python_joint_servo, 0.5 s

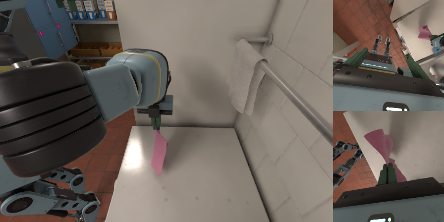R joints -11 120 21 116 112 -71 -8, 391 -387 220, -1 1 -100, 68 -73 -1, 2. L joints 157 0 -86 65 -42 111 -103, 321 -46 561, 0 -1 -100, 1 -100 1, 110. Torso joints 482. Camera 141 -718 633, 51 57 -64, 74 -68 -1
right.servo_j([-0.189, 2.096, 0.365, 2.030, 1.949, -1.239, -0.137])
right.gripper.move(0.002)
left.servo_j([2.745, -0.004, -1.502, 1.129, -0.730, 1.943, -1.796])
left.gripper.move(0.110)
torso.move(0.482)

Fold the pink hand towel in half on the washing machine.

right.servo_j([-0.213, 2.186, 0.452, 2.241, 2.029, -1.153, 0.066])
right.gripper.move(0.000)
